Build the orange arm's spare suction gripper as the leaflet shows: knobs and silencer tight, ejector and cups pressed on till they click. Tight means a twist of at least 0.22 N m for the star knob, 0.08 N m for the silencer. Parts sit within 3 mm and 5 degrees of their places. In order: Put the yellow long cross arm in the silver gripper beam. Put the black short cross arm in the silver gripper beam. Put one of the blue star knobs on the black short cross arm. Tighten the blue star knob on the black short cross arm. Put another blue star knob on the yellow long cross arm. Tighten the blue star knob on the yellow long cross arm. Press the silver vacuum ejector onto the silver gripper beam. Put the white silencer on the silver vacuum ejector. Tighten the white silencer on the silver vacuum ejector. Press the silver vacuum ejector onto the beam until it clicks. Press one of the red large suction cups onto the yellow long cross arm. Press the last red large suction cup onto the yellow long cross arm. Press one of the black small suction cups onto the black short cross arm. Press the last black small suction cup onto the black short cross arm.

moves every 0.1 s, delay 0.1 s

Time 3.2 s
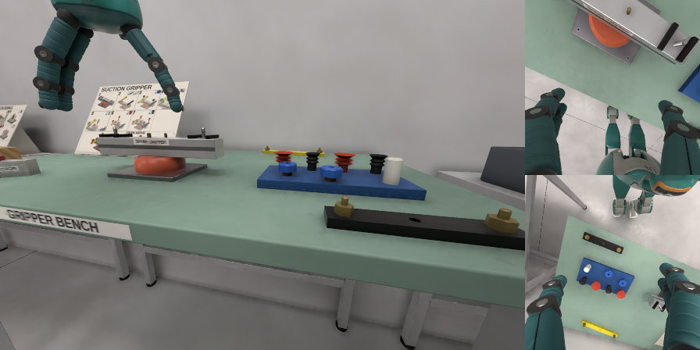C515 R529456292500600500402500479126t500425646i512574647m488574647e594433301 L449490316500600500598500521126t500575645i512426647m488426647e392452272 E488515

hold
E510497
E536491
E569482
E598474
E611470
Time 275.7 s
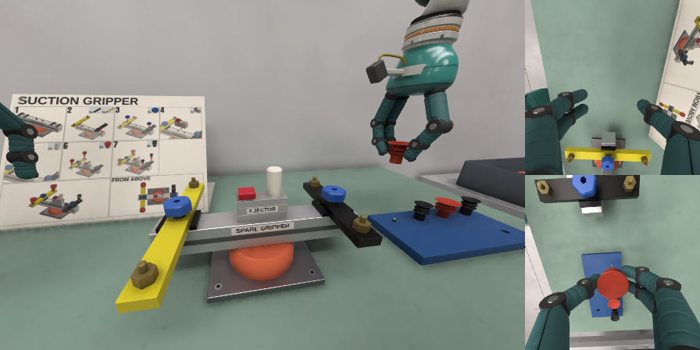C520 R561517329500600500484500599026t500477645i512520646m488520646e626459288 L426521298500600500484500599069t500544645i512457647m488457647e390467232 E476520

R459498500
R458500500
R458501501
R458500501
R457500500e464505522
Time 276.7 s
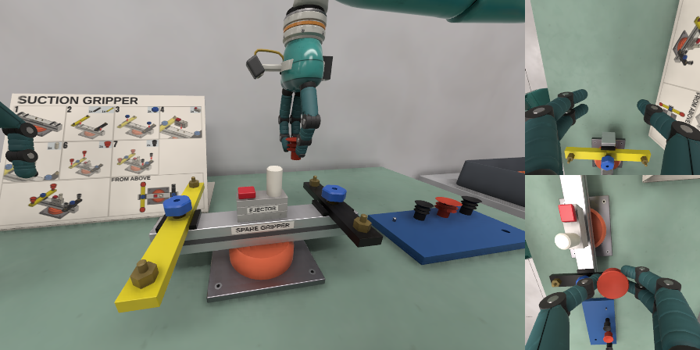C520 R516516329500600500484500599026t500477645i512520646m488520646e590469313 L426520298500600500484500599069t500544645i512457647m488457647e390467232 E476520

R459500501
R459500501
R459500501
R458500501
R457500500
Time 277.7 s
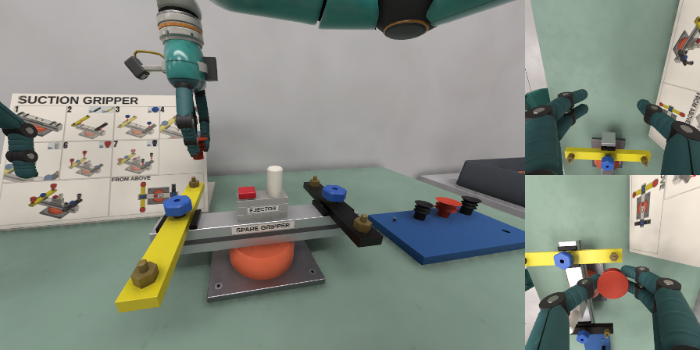C520 R472516330500600500484500599026t500477645i512520646m488520646e544470314 L426520298500600500484500599069t500544645i512457647m488457647e390467233 E476520

R496500500
hold
hold
hold
R500503500
R499506500
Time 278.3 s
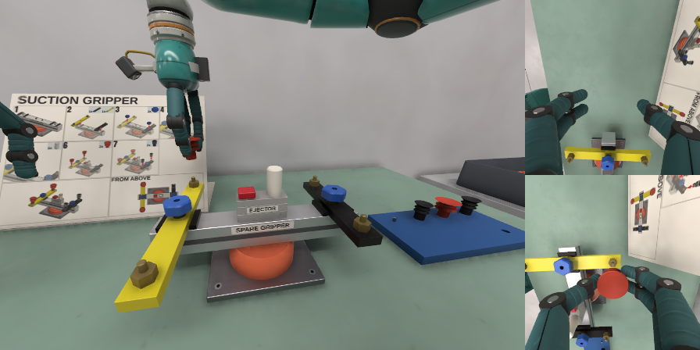C520 R471516330500600500484500599026t500477645i512520646m488520646e543470314 L426520298500600500484500599069t500544645i512457647m488457647e390467232 E476520

R499509500e500501500
R499511500
R500512500
R500513499
R499511499
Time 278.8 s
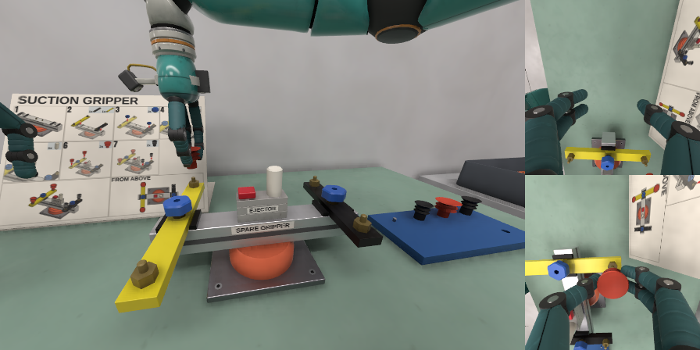C520 R471522330500600500484500599026t500477645i512520646m488520646e543472314 L426520298500600500484500599069t500544645i512457647m488457647e390467232 E476520

R500508499
R500504500
hold
hold
hold
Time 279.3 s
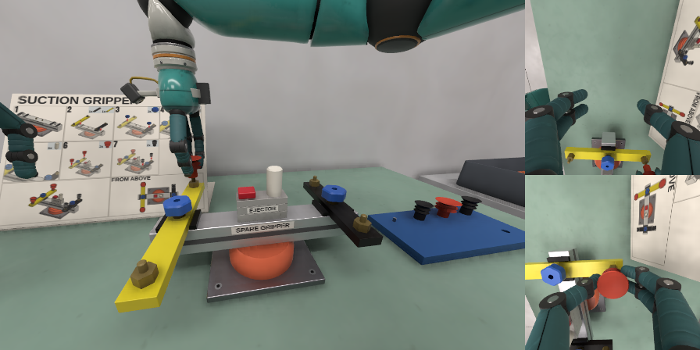C520 R471525330500600500484500599026t500477645i512520646m488520646e543474314 L426520298500600500484500599069t500544645i512457647m488457647e390467232 E476520

hold
R500501500
hold
R500502500
R500502500
R500503500
hold
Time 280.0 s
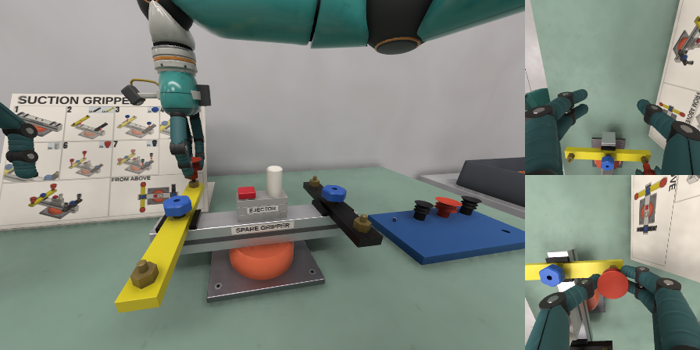C520 R471526330500600500484500599026t500477645i512520646m488520646e543474314 L426520298500600500484500599069t500544645i512457647m488457647e390467232 E476520

R499502500
hold
R500501500
hold
hold
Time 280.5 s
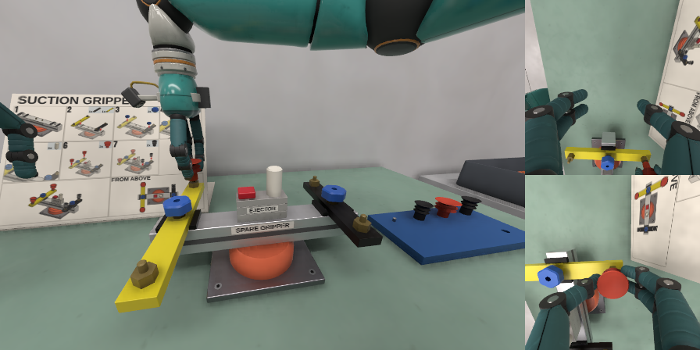C520 R470527330500600500484500599026t500477645i512520646m488520646e543475314 L426520298500600500484500599069t500544645i512457647m488457647e390467232 E476520

R500501500
R500502501
R499503501
R499503500
R499503500t500518493i500486495m500484495
R500503501t500520492i500484494m500483494
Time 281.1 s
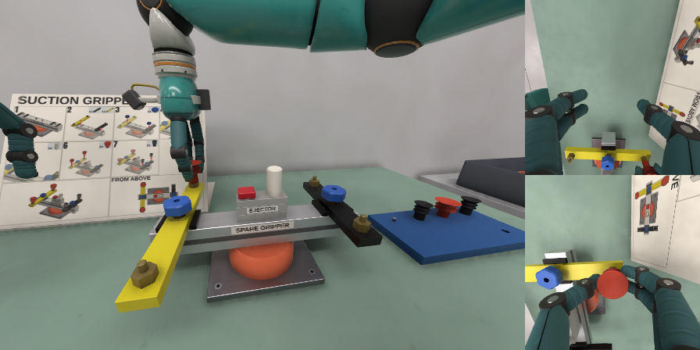C520 R470527330500600500484500599026t500477645i512519646m488520646e543475314 L426520298500600500484500599069t500544645i512457647m488457647e390467232 E476520

R500504501t500523491i500483494m500481493
R500504500t500524490i500482493m500480493
R499504500
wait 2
R499503500
R499501500
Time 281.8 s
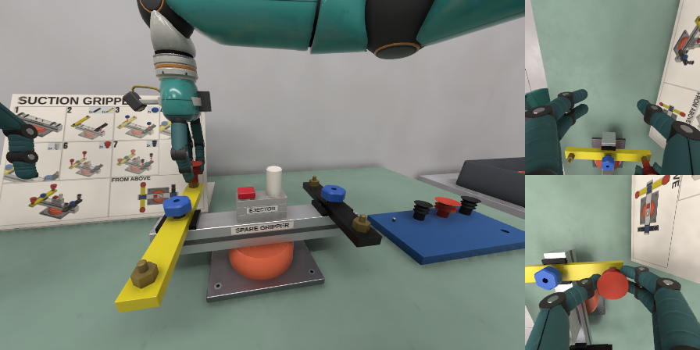C520 R470528330500600500484500599025t500478644i512519646m488520646e543476314 L426521298500600500484500599069t500544645i512457647m488457647e390468233 E476520

hold
R499500500
R499499500
R500498500
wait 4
R499498500
hold
hold
R500499500
R500500500t500518493i500487495m500484494
Rt500506498i500495498m500495498
Rt500499500i500501500m500501500
Rt500498500i500502500m500502500
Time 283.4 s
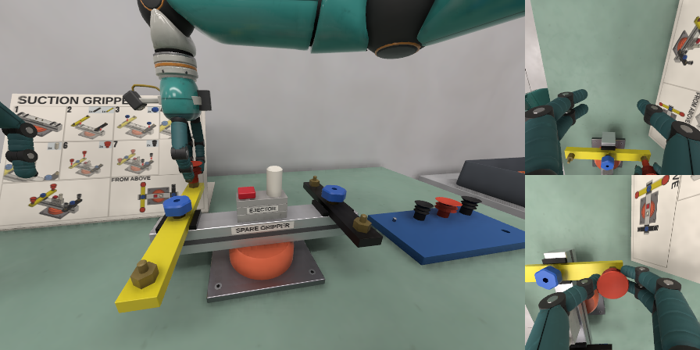C520 R471528330500600500484500599027t500476645i512520646m488521647e543476314 L426520298500600500484500599069t500544645i512457647m488457647e390467232 E476520

Rt500497500i500503500m500503500
Rt500497500i500504500m500504500
Rt500488500i500513500m500515499
Rt500490501m500512500
Rt500493501
Ri500504500
